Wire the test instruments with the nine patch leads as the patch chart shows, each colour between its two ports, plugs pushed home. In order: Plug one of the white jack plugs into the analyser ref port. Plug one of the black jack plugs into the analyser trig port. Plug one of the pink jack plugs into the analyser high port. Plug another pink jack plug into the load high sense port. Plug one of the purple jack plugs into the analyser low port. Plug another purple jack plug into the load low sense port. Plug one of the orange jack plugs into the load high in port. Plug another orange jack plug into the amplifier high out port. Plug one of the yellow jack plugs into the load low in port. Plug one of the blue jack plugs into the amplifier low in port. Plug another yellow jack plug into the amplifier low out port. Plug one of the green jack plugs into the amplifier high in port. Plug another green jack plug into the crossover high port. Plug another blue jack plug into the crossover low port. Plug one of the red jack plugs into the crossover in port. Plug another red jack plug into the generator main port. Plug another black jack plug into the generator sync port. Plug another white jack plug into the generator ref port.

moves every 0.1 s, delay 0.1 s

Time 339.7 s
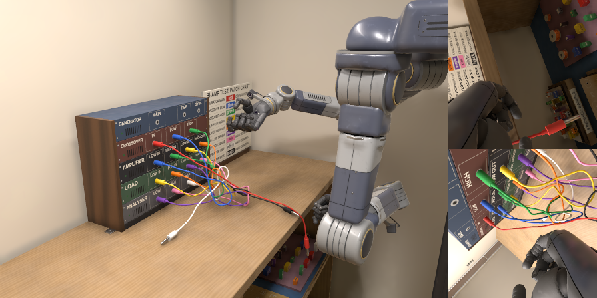C517 R506553511440461430460590483012t517528607i517566608m507544574r490541566l479539559e623567558 L567636486417554489508492401015t517474606i517432608m506456574r490460566l479461559e561598408

L500501499
L500500499500500500500
hold
L499505498
L495515497502499499500
L491522495503499498500
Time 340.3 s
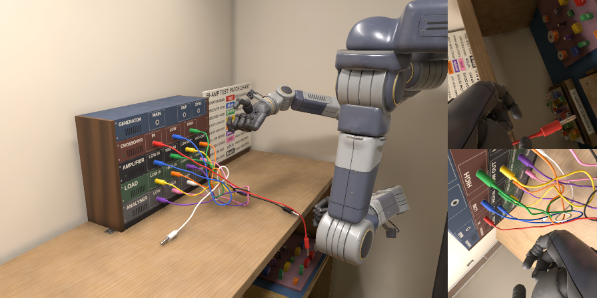C517 R506553511440461430460590483012t517528607i517566608m507544574r490541566l479539559e623567558 L567637486416553490507492401015t517474606i517432608m506456574r490460566l479461559e561598407

L488523495503500498500
L487518496503500499500
L486509497
L488503498
hold
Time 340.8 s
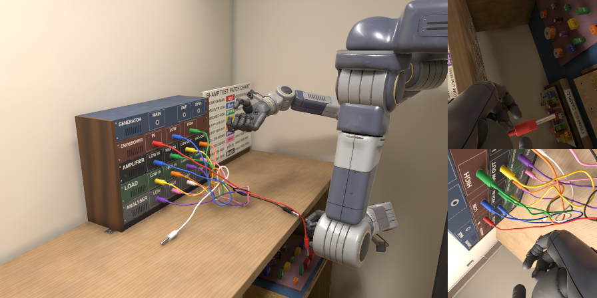C517 R506553511440461430460590483012t517528607i517566608m507544574r490541566l479539559e623567558 L560647484417556491508496400015t517474606i517432608m506456574r490460566l479461559e558597403

hold
hold
Lt500495500i500505500
hold
Li500505500
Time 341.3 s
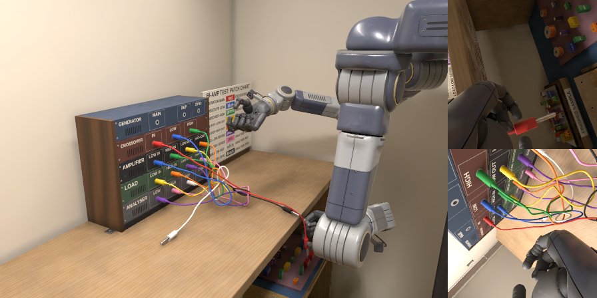C517 R506553511440461430460590483012t517528607i517566608m507544574r490541566l479539559e623567558 L559647484417556491508496400012t517472606i517434608m506456574r490460566l479461559e558596402

Li501505500
Lt500499500i501505500
Lt500498500i500506500
Lt500497500i500506500
Lt500496500i500506500
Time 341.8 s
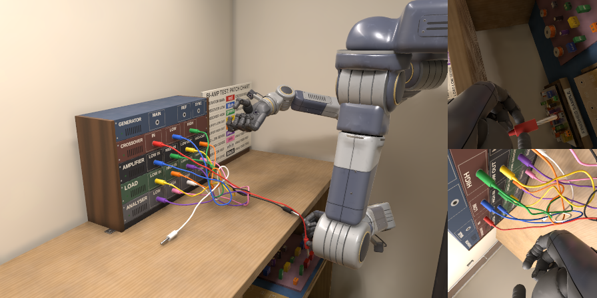C517 R506553511440461430460590483012t517528607i517566608m507544574r490541566l479539559e623567558 L559647484417556491508496400004t517468607i518442609m506456574r490460566l479461559e558596402

Lt501496497i501505496m500500499r500500499
Lt502489494i503511492m500500497r500500497l500500497
Lt503483490i504515488
Lt502484491i502515490m500500497r500500497
Lt502482490i501517490m500500497r500500497l501500498
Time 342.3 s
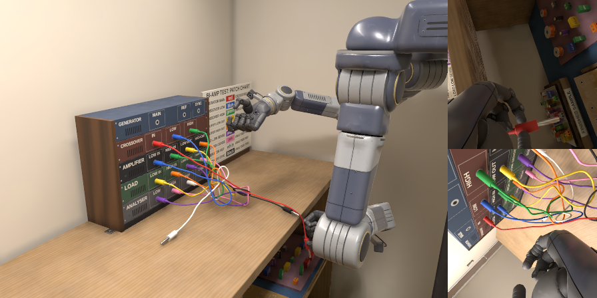C517 R506553511440461430460590483012t517528607i517566608m507544574r490541566l479539559e623567558 L559647484417556491508496400001t517466606i520444608m506456571r490460563l479461557e558596402

Lm500500497l501499498
Lm500500497r500500497l501499498
Lm500500497r500500497l500500498
hold
Lm500500497r500499497l500500498
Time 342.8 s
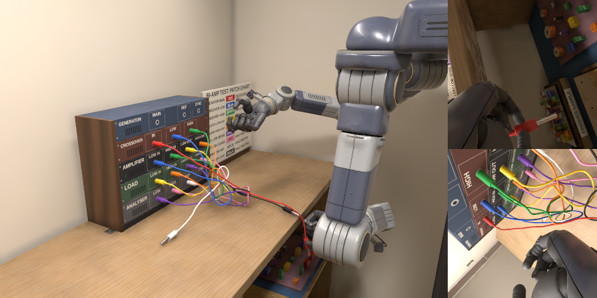C517 R506553511440461430460590483012t517528607i517566608m507544574r490541566l479539559e623567558 L559647484417556491508496400001t518466606i519444608m506456567r491460559l479460554e558596402

hold
L500500500
Lm500499498r499499499l500499499
hold
L501500499
Lr500499499l500499499
hold
L501499500
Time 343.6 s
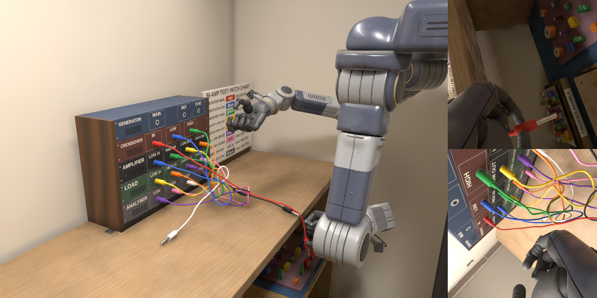C517 R506553511440461430460590483012t517528607i517566608m507544574r490541566l479539559e623567558 L559648484417556491508496400001t518466606i519444608m506455563r490458556l478458551e558596402

L503490500
L507480499
L509472499501499496500
L509466498503497491500
L508466497505496488500
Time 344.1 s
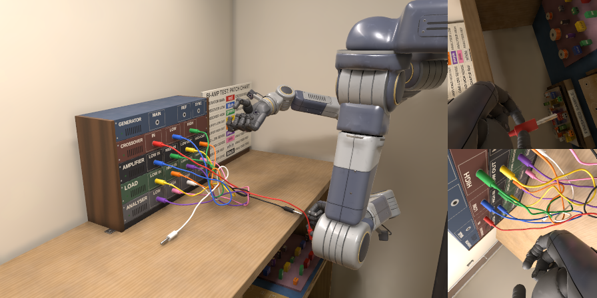C517 R506553511440461430460590483012t517528607i517566608m507544574r490541566l479539559e623567558 L562640485419558491508497400001t518466606i519444608m506455563r490458556l478458551e558596402

L508468497506496486500
L507469496506495485500
L506469496506495485500
L502471497506494486500
L498473499506492487500
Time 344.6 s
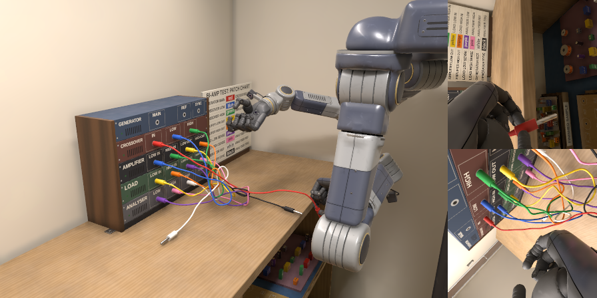C517 R506553511440461430460590483012t517528607i517566608m507544574r490541566l479539559e623567558 L567621483441580493518505402001t518466606i519444608m506455563r490458556l478458551e556595399

L492476501506489488500
L487479502506487490500
L484481503506487491500
L483482503506487492500
L483482503506486492500
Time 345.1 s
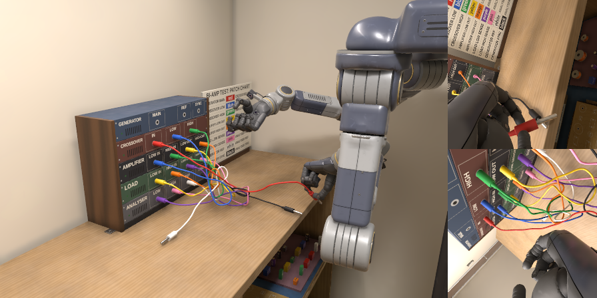C517 R506553511440461430460590483012t517528607i517566608m507544574r490541566l479539559e623567558 L561609484461592493540510409001t518466606i519444608m506455563r490458556l478458551e560596399

L483482502506486491500
L483481502507487491500
L483482502506487492500
L483482503506487492500
L483481503506486491500
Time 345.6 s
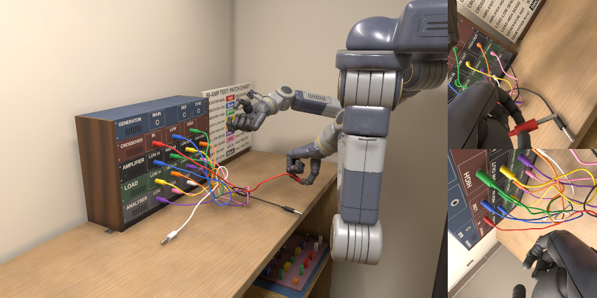C517 R506553511440461430460590483012t517528607i517566608m507544574r490541566l479539559e623567558 L552600486479598496564511424001t518466606i519444608m506455563r490458556l478458551e565598405

L483482502506486491500
L483482502506487491500
L483482502506487491500
L484482502506487492500
L484482501506486492500
